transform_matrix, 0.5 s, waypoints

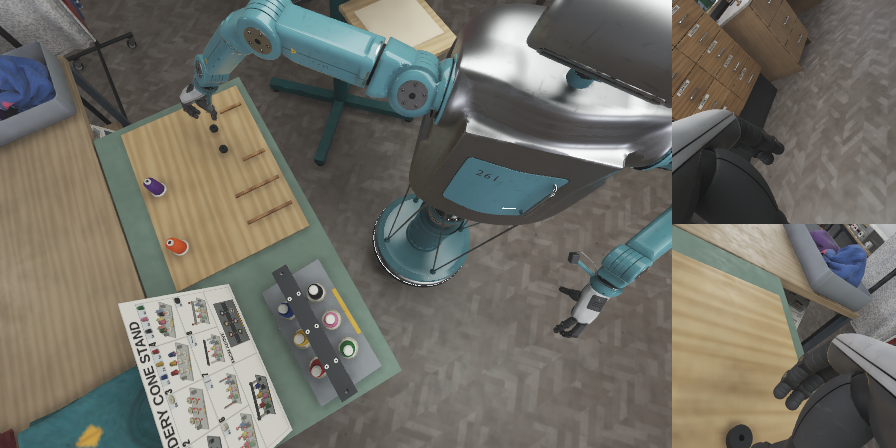R 22 -849 91, 0 1 -100, 6 -100 -1, 44, tips 15 18 124, 21 76 125, 4 77 126. L 294 324 -14, 0 0 -100, -100 0 0, 96, tips 15 12 123, 21 -106 124, 4 -106 125. Base. Camera 506 -249 928, -29 -11 -95, -28 96 -3
right matrix: 0.998 0.064 0.003 0.022 0.064 -0.998 0.008 -0.849 0.003 -0.008 -1.000 0.091; gripper: 0.044; thumb: 0.015 0.018 0.124; index: 0.021 0.076 0.125; middle: 0.004 0.077 0.126
left matrix: 0.000 -1.000 0.000 0.294 -1.000 0.000 0.000 0.324 0.000 0.000 -1.000 -0.014; gripper: 0.096; thumb: 0.015 0.012 0.123; index: 0.021 -0.106 0.124; middle: 0.004 -0.106 0.125
base: 0.000 0.000 0.000

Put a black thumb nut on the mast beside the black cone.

right matrix: 0.999 0.054 0.001 0.020 0.054 -0.999 0.003 -0.850 0.001 -0.003 -1.000 0.026; thumb: 0.015 0.017 0.124; middle: 0.004 0.076 0.126
left matrix: 0.000 -1.000 0.000 0.294 -1.000 0.000 0.000 0.325 0.000 0.000 -1.000 -0.014
